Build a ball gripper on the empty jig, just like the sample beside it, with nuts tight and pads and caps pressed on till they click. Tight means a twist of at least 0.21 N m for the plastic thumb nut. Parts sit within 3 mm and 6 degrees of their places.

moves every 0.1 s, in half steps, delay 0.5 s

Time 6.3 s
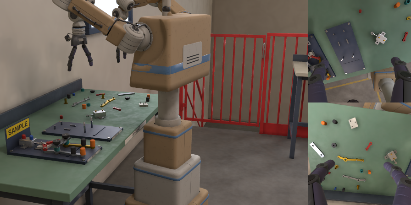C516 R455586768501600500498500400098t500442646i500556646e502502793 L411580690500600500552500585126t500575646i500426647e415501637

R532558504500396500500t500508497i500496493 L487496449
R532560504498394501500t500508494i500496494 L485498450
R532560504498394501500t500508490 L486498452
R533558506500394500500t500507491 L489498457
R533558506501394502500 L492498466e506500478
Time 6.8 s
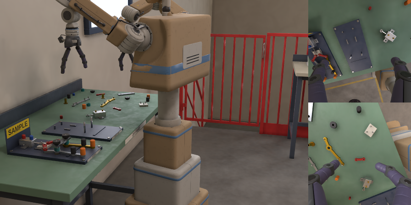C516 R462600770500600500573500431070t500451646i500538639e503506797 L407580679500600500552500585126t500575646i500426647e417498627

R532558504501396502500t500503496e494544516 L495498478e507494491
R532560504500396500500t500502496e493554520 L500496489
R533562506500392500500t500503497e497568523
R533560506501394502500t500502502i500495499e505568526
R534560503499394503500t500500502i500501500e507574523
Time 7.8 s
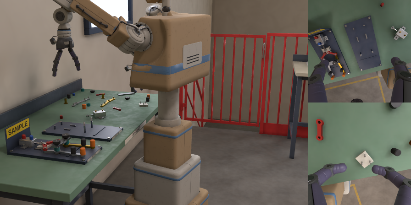C516 R478634772500600500537500593046t500467634i500529630e501530807 L402580665500600500552500585126t500575646i500426647e419499614

R504504500
hold
hold
hold
hold
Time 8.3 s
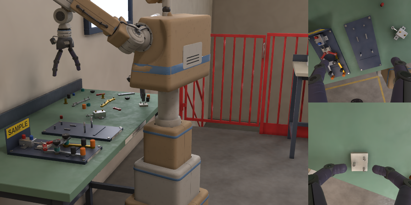C516 R482644772500600500485500599047t500468630i500531631e502540809 L403580665500600500552500585126t500575646i500426647e419499614

R504496498 L504496500
R504494498 L504494500
hold
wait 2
R504504500
R506512500500498500500 L504498498
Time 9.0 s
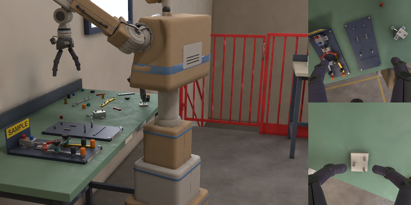C516 R482644772500600500484500599047t500468630i500531631e502540809 L403579665500600500552500585126t500575646i500426647e419498614

R506524500e504528505
R503534501e509546505
R503534501
R503526501
R502512499
hold
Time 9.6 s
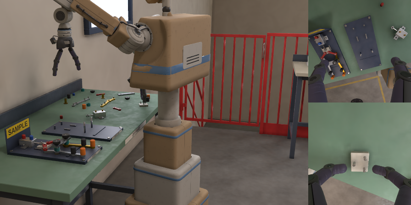C516 R483647772500600500483500599047t500468630i500531631e502542809 L403579665500600500552500585126t500575646i500426647e419498614

R502498499
hold
Rt500504500i500495500
hold
Rt500504500i500495500
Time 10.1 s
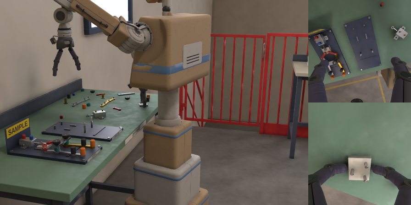C516 R483653772500600500483500599047t500468630i500531631e503549809 L403579665500600500552500585126t500575646i500426647e419498614

Rt500505500i500495500
Rt500505500i500495500
Rt500500499i500498499
Rt500500499i500497499
Ri500496498
Rt500503500
Ri500496499
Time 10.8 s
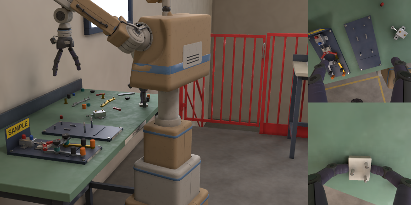C516 R483653773500600500483500599037t500473630i500527631e503549809 L403579665500600500552500585126t500575646i500426647e419498614

Rt500503499
R502492499
R502470499
R502446499
R504436498
R504442498
R503454501
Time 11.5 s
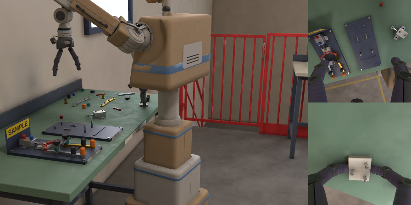C516 R483653773500600500483500599036t500473630i500526630e503548809 L403579665500600500552500585126t500575646i500426647e419498614

R503466501
R502480499
R502490499
hold
hold
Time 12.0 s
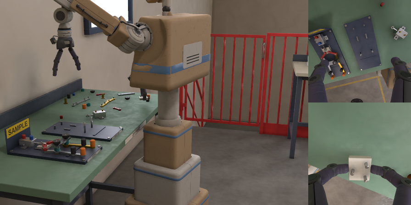C516 R483641772500600500483500599036t500473630i500526631e505540811 L403579665500600500552500585126t500575646i500426647e419498614

hold
B500501505
B501502515
B501504526
R501498497 B501505537
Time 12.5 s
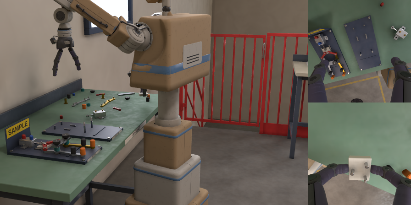C516 R483637773500600500483500599036t500473630i500526631e505537811 L403579665500600500552500585126t500575646i500426647e419498614

B501506547
B502508557
B502509563
B502510572
B502511576
B502512582
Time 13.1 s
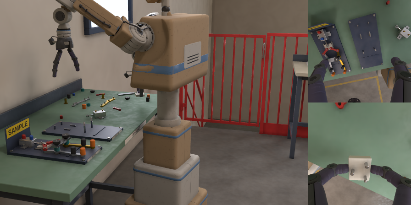C516 R475637769500600500475500597036t500473630i500526631e491537808 L404579654500600500545500590126t500575646i500426647e426498603

B502512584
B502512585
B502512586
B502512584
B502511579
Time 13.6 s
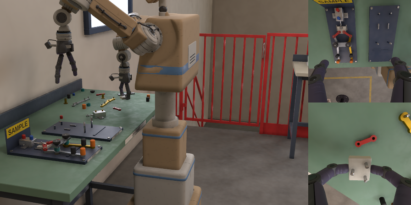C516 R454637752500600500452500588036t500473630i500526631e459537793 L412579625500600500522500598126t500575646i500426647e447498578

B502511574
B502510567
B501509560
B501507551
B501506542
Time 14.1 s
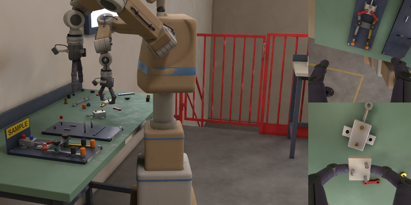C516 R436637729500600500431500572036t500473630i500526631e433537773 L430579595500600500495500600126t500575646i500426647e472498561

B501504531
B501502519
hold
hold
hold
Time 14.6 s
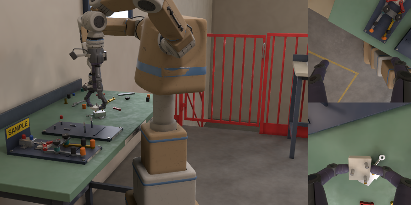C516 R425637704500600500415500553036t500473630i500526631e411537744 L453579572500600500471500596126t500575646i500426647e503498550

hold
hold
R498498496500510500500
R497500493500526500500
R491502484500550500500
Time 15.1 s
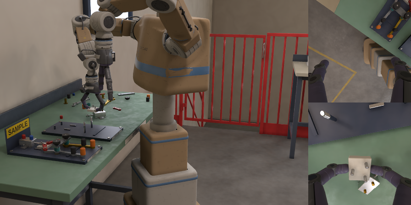C516 R424637699500600500413500549036t500473630i500526631e408537740 L457579569500600500466500594126t500575646i500426647e507498549

R485504476500570500500
R481506469500586500500
R479508465498596501500
R478506464499600503500
R479506465501602502500
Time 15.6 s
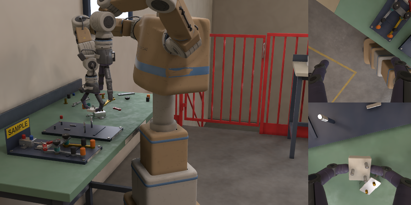C516 R423637698500600500419500559036t500473630i500526631e408538739 L457579569500600500466500594126t500575646i500426647e507498549

R480506467500600500500
R479508465498600501500e503516475
R479508465499600503500
R478506464499602503500
R478506464500602500500
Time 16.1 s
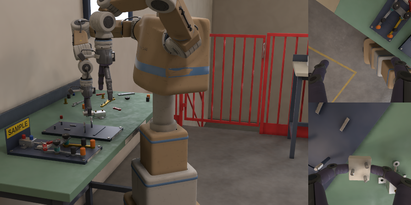C516 R418639690500600500478500597036t500473630i500526631e408542735 L457579569500600500466500594126t500575646i500426647e507498549

R477506466500600500500
R479508465498602501500
R480506467499598503500e508512466
R481506469501592502500e509504459
R481506471500582500500e509506466
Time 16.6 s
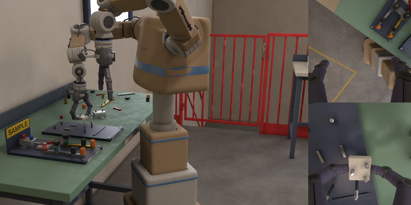C516 R412642680500600500568500574036t500473630i500526631e409548726 L457579569500600500466500594126t500575646i500426647e507498549

R487504479498560501500
R493502488499538503500
R497498497499520503500
hold
hold
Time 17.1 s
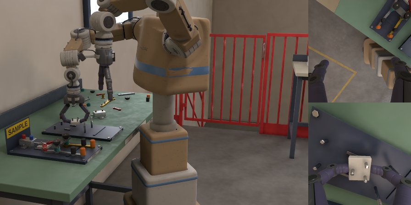C516 R406644671500600501600500496036t500473630i500526631e411552718 L457579569500600500466500594126t500575646i500426647e507498549

R503498503
R503500503
R502504506499500498500
R501508508
R501506508499498498500
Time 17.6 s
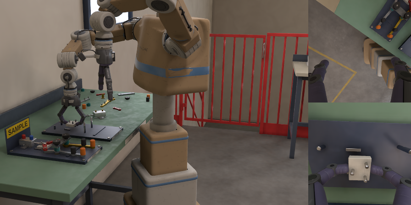C516 R404645669500600500596500472036t500473630i500526631e411553716 L457579569500600500466500594126t500575646i500426647e507498549

R502502506
hold
hold
hold
R502498504500502500500
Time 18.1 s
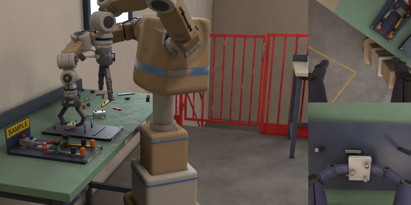C516 R404647669501600500596499472036t500473630i500526631e412554717 L457579569500600500466500594126t500575646i500426647e507498549

R500500504
R500504504
R501508502
R503510501
R503508503
hold
R502496504
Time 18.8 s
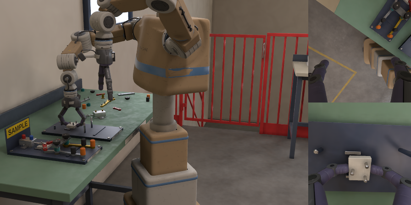C516 R404647670501600500596499472036t500473630i500526631e412554717 L457579569500600500466500594126t500575646i500426647e507498549

R501496502
hold
hold
hold
hold
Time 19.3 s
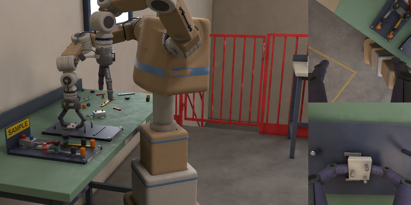C516 R404649669501600500596499472036t500473629i500526630e412555717 L457579569500600500466500594126t500575646i500426647e507498549

R503498501
R502498499
R502500499
R503502501
hold
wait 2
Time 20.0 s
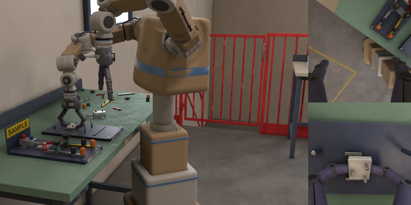C516 R404649669501600500596499472036t500473629i500526630e412555716 L457579569500600500466500594126t500575646i500426647e507498549

Rt500501500i500498499
R501496502t500501500i500499500
R501494502t500498500i500502500
R501492502t500495500i500504500
R501478502i500504500
R502464504
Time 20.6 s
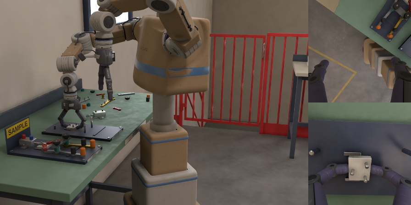C516 R404650669501600500596499472036t500473630i500526630e412556716 L457579569500600500466500594126t500575646i500426647e507498549

R500458515500502500500i500502500e492470516
R493462531500506500500e489464524
R484476561500512500500e486472554
R476488588500516500500
R471498612500520500500
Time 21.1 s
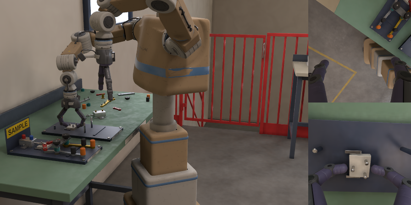C516 R404646669501600499596499472045t500468630i500530631e411553717 L457579569500600500466500594126t500575646i500426647e507498549

R466498621500522500500
R465498628502524499500
R466498625502524499500
R465498628502524499500
R465498628500524500500e525488591
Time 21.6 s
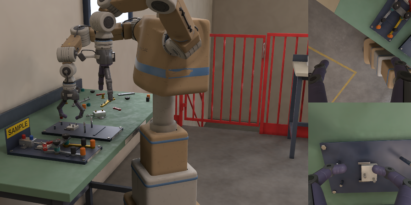C516 R399641685500600499592500462047t500468630i500531631e408548733 L457579569500600500466500594126t500575646i500426647e507499550

R465498628500524500500
R464498626501524502500
R467500624503524501500
R467498622502524499500
R466500625500524500500
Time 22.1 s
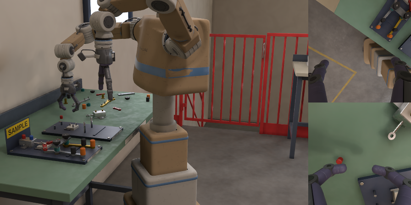C516 R390641717500600499582499443047t500468630i500531631e412547760 L457579569500600500466500594126t500575646i500426647e507498549

R464502626501524502500
R464502626503524501500
R465504623503524501500
R469504613501522502500
R475504600501518502500
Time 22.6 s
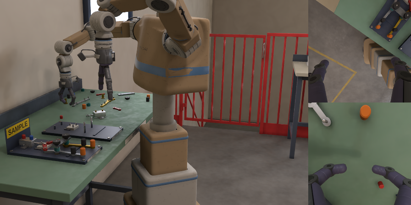C516 R381641746501600499570499428047t500468630i500531631e418546773 L457579569500600500466500594126t500575646i500426647e507498549

R481502573503514501500
R488500544503510501500
R494498518
hold
hold
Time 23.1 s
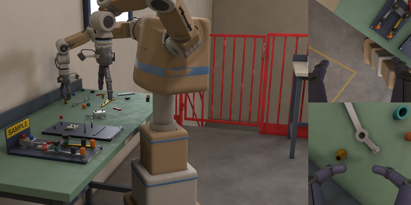C516 R372643779501600499553498415047t500468630i500531631e420549776 L457579570500600500466500594126t500575646i500426647e507498549

R504496498
hold
hold
hold
hold
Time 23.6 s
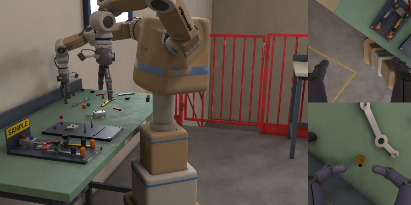C516 R369644786500600499549499413047t500468630i500531631e418551772 L457579570500600500466500594126t500575646i500426647e507498549

R506496498
R507494495
R507494495
hold
R506496498
hold
R504502498t500504500i500495500
R504518498
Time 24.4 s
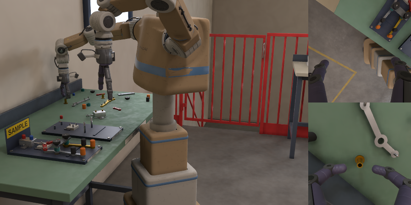C516 R370644785500600500549500413047t500468630i500531631e418551772 L457579570500600500466500594126t500575646i500426647e507498549

R504530498t500505500i500495500
R504528498t500506500i500495500
R504518498i500495500
R504506498i500495500
Rt500502500i500495500
R506496498t500502500i500495500
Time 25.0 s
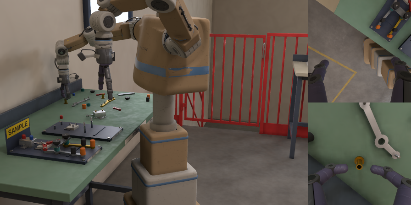C516 R370648785500600500549499413039t500472630i500527631e418554770 L457579570500600500466500594126t500575646i500426647e507498549

Rt500503500i500495500
Rt500503500i500495500
Rt500504500i500495500
Rt500504500i500495500
Rt500504500i500495500
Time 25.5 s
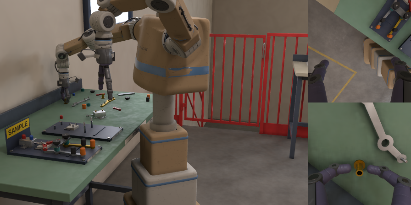C516 R370651785500600500549500413027t500477630i500520631e417556769 L457579570500600500466500594126t500575646i500426647e507498549

Rt500504500i500495500
Rt500504500i500495500
Rt500499500i500499500
Rt500500499i500497498
R506488498
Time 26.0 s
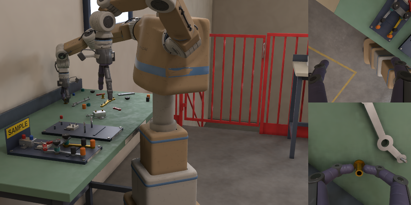C516 R370651785500600500549500413014t500483630i500513631e417556769 L457579570500600500466500594126t500575646i500426647e507498549

R508468492t500503499i500496498
R514444477
R524418449
R536414420
R546430392e518460532
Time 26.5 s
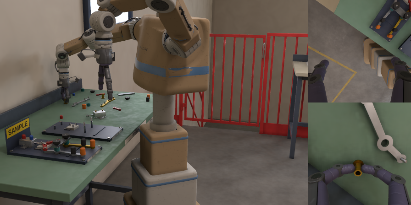C516 R370650785500600500549500413010t500483630i500510630e417556769 L457579570500600500466500594126t500575646i500426647e507498549

R551458374e507472506
R555482368e488482486
R555494367499502498500e474492470
R555498368e467490457
R557498366e459492443
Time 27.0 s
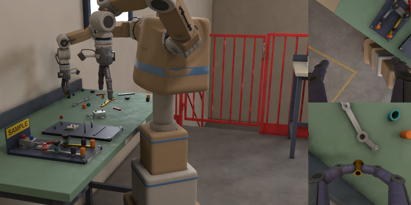C516 R375634770499600500549501413009t500484630i500510631e424544782 L457579570500600500466500594126t500575646i500426647e507498549

R556496370e459496433
R556498370e459494417
R554498371e457492407
R554496369e464496394
R553498372499502498500e470502387
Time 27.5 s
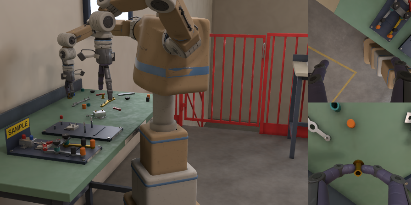C516 R388632737499600501548501412009t500484630i500510631e419540775 L457579570500600500466500594126t500575646i500426647e507498550

R556498370e478498379 Le496502502
R554496371e487492375
R553498374e501496372
R553496372e509504372
R551498374e521500374
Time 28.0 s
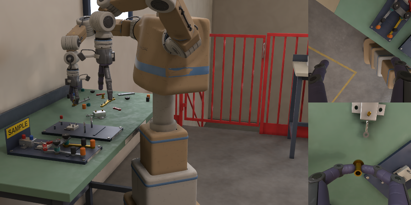C516 R400632707499600501548501412009t500484630i500510631e411539757 L457579569500600500466500594126t500575646i500426647e507498549

R547500385498502501500e533494382
R541500401e535492398
R532502430
R518502460
R507500486
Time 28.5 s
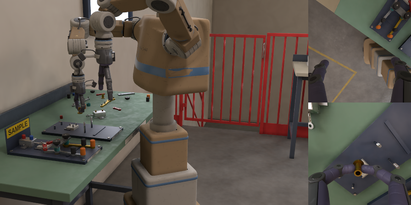C516 R415632671500600501547501412009t500484630i500510631e410538718 L457579569500600500466500594126t500575646i500426647e507498549

hold
R502498504
hold
hold
R502502504
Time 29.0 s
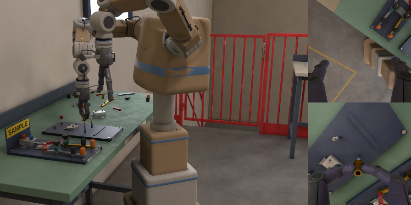C516 R421633654500600501546501411009t500484630i500510631e417538701 L457579569500600500466500594126t500575646i500426647e507498549

R500508506
R499510507
R500510506
R502510504
R502508504
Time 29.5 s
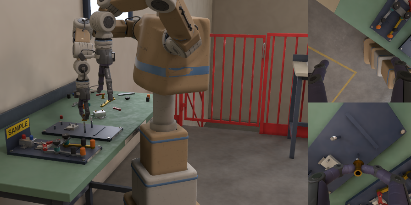C516 R421633654500600500547500411009t500484630i500510631e417538701 L457579569500600500466500594126t500575646i500426647e507498549

R501506502
hold
hold
hold
hold
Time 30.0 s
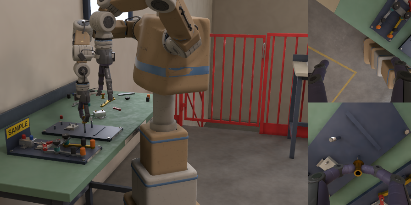C516 R421636655500600500546500411009t500484630i500510631e417541702 L457579569500600500466500594126t500575646i500426647e507498549

hold
R500498506
R499498507
R500498506
hold
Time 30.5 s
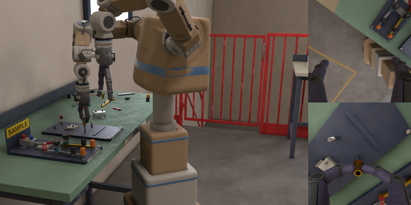C516 R421637655500600500547500411009t500484630i500510631e417541701 L457579569500600500466500594126t500575646i500426647e507498549

hold
R500518504
R500536504
R502544504
R500538504
R500532504
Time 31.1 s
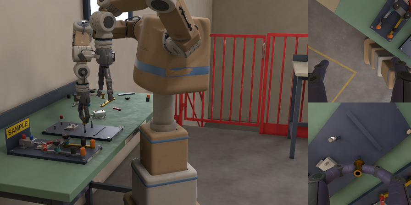C516 R421637655500600500547500412010t500484630i500510631e416541702 L457579569500600500466500594126t500575646i500426647e507498549

R500524506
R500512504
hold
hold
hold
